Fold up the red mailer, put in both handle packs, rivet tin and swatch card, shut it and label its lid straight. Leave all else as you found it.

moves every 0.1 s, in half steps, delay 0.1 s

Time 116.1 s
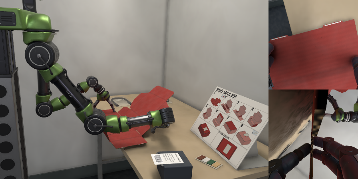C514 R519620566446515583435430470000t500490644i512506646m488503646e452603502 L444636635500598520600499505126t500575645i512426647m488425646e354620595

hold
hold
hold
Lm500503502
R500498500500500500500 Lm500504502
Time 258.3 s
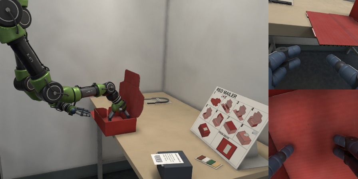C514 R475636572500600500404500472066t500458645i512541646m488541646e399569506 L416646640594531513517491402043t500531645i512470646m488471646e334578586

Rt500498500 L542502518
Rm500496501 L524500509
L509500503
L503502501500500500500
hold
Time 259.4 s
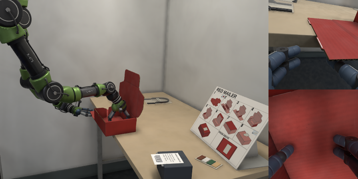C514 R475636572500600500404499472066t500458646i512541647m488541647e399569506 L423646644596525514516493402043t500531645i512470646m488471646e338577595

L508454506493524498500
Rt500497501m500497501 L513446508493528498500
L517444507492528501500
L521442502490526503500
R494524496t500497500 L527440498491524505500
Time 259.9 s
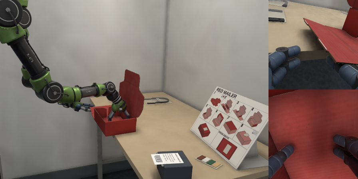C514 R475636572500600500404500472066t500459646i512541647m488541647e399569506 L425636644597525497499488401043t500531645i512470646m488471646e341576600

Rt500496500 L529440491490518507500
L530440488490514509500
L528440483490508514500
L529442478491504518500
L529446472490502520500
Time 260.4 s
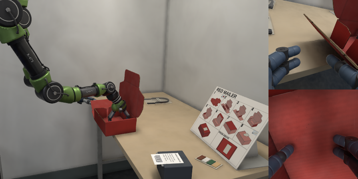C514 R475636572500600500404499472066t500458646i512541647m488541647e399569506 L430623642594531484489481402043t500531645i512470646m488471646e342576598

L531448467490500520500
L532450462490500520500
Rm500498500 L533454460490498520500t500501500
L537458457490498522500
L538464454491496524500
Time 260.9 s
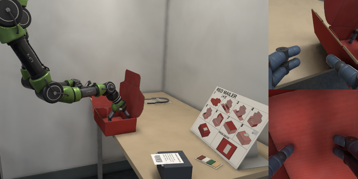C514 R475636572500600500404499472066t500458646i512541647m488540647e399569506 L436614636589542482492474404043t500531645i512470646m488471646e341577593

L537468450491496526500
Rt500496500 L537472450491496526500
L536476449493496525500
L538478448493496525500
L535482447492494528500
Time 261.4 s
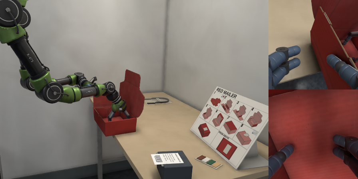C514 R475636572500600500404500472066t500458645i512541646m488540646e399569506 L443608626580557481500468405043t500531645i512470646m488471646e340577590

Rt500497500 L533484447492494528500
Rm500499501 L530490450497492528500t500500501
L525494454503488528500
L521498460505486530500
L517500463507486529500t500501500
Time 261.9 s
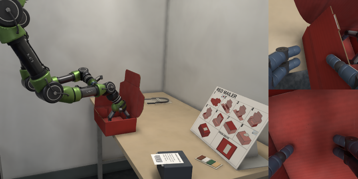C514 R475636572499600499404499472066t500458645i512541646m488541646e399569506 L449605615567573484514467407043t500530646i512470646m488471646e342577588

L514500470506488525500
Rm500499501 L512500477506492519500t500501499
Ri500501501 Lt500502500
Lt500504500
Rt500497501 L503502497
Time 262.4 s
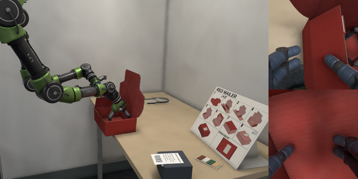C514 R475636572499600500404499472066t500458645i512541646m488541646e399569506 L451605610556582491524473407040t500528645i512470646m488471646e343577587

Lt500506501
Rm500500501
Lt500507501
hold
Lt500507501
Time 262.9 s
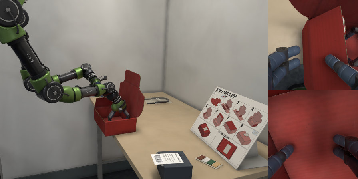C514 R475636572500600500404500472066t500458646i512541647m488541647e399569506 L451606610556582491524474407041t500529645i512470646m488471646e343577587

hold
hold
Rt500496500
Lt500505501
L501502497501498502500
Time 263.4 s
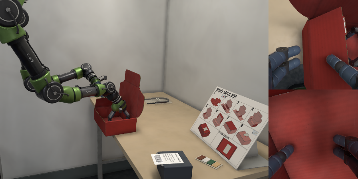C514 R475636572500600500404499472066t500458645i512541647m488541647e399569506 L451606610556582491524474407044t500531645i512470646m488471646e343577587

L504504494502498506500
L505506490503496510500t500504501
L506508487506496511500
Rt500496501 L508508487506496513500
L508510487506496513500t500502500
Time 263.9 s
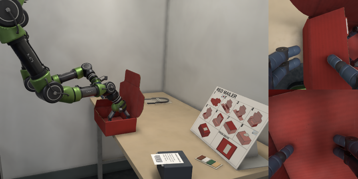C514 R475636572499600500404499472066t500458645i512541647m488541647e399569506 L452606609553585494527476407045t500533646i512470646m488471646e344577587

L507510489506494513500t500501500
L507514489506494513500
Rm500500501 L507514489507494515500
L506516492507494515500t500499500
Rt500496500 L506516492507494515500
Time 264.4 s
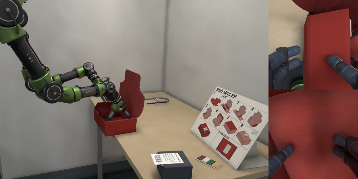C514 R475636572500600500404500472066t500458646i512541647m488541647e399569506 L453608607545589499533483407045t500533646i512470646m488471646e346577587

L504516494506496513500
L504516494506496511500t500499500
L503518497506496511500t500499500
L503518497507496508500
L501518497507498508500t500498500
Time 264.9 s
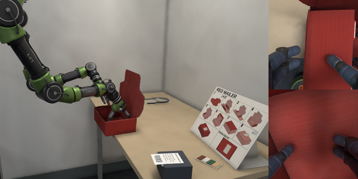C514 R475636572500600500404499472066t500458646i512541647m488541647e399569506 L453611606537593504537490408045t500532646i512470646m488471646e348576587

Rm500501501 L501516497507498508500
L499518498505498509500
L501518497505498509500
L500518500504498507500t500498500
L500518500504498507500
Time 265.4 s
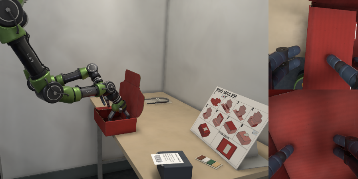C514 R475636572499600500404499472066t500458646i512541647m488541647e399569506 L453614605531595509539495408044t500531646i512470646m488471646e350576587

L500518500502498506500
L499518498
L501516497501500504500
L501516497501500504500
L501518497502500506500
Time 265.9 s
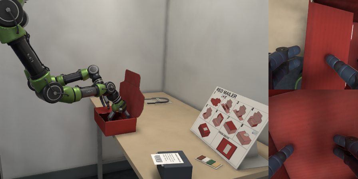C514 R475636572499600500404499472066t500458646i512541647m488541647e399569506 L453618605527596510540498409042t500530646i512470646m488471646e351576587

L501518497t500501500
Ri500500501 L500518500503500503500
Ri500500501 L500518500503498503500
Ri500500501 L500518500503498503500t500501500
Ri500500501 L501520497t500501500
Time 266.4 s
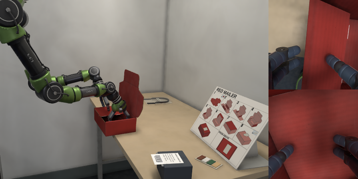C514 R475636572499600500404499472066t500458646i512541647m488541647e399569506 L453620605525596511541500409042t500530645i512470646m488471646e351576587

Ri500501500 L501518497503500503500t500501500
Ri500501500 L502518499503500503500
Ri500499500 L502518499503500503500
Ri500500501 L502518499503498503500
Ri500500501 L502520499
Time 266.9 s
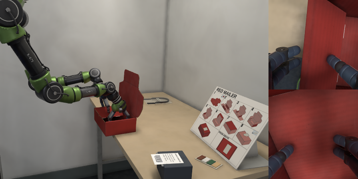C514 R475636572500600500404500472066t500458645i512541646m488541646e399569506 L454624604523596513541503409044t500531645i512470646m488471646e352576587

L500520500503500503500
L500518500
L502518499503500501500
L501518497503498501500
L501518497t500499501
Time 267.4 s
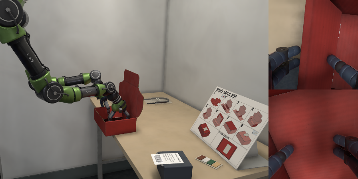C514 R475636572500600500404499472066t500458645i512541647m488541647e399569506 L454627604522597515542504409044t500532645i512470646m488471646e352576587

L500518500503500501500
Rm500502501 L500516500503500501500
L500516500
L500512500503500501500
hold
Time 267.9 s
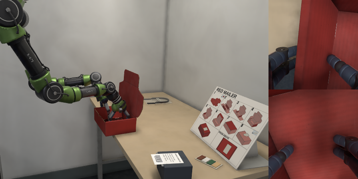C514 R475636572500600500404499472066t500458645i512541647m488541647e399569506 L454630604521596516542506409044t500532646i512470646m488471646e352576586

Lt500498499
hold
hold
L501500502497500499500t500499500i500505500m500505500
L499500503
Ri500499500 L497500505495502497500t500499500m500505500
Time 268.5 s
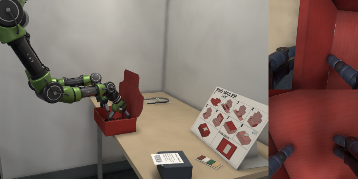C514 R475636572499600500404499472066t500458645i512541647m488541647e399569506 L454630604521596516542506409041t500532646i512473646m488474647e352576586

L497500505492502496500t500499500i500504500m500505500
L497500505492502496500t500499500i500504500m500499500
L497500505492502496500t500499500i500504500m500499500
L497500505493502498500i500501500
Ri500499501 L497500505493502498500t500486497i500508498m500510498
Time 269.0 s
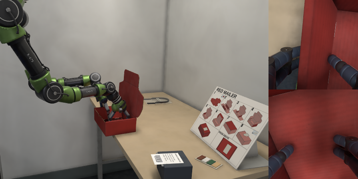C514 R475636572500600500404500472066t500458645i512541646m488541646e399569506 L453630605524597511541501409040t500533646i512477647m488475647e352576587

L497500505493502498500t500475492i500515494m500519494
L497500505492502496500t500480494i500512496m500514496
L499500503492502496500t500486495i500515495m500515495
Rt500495500 L499498503492502496500t500491497i500516495m500516495
L499498503492502496500t500490497i500516495
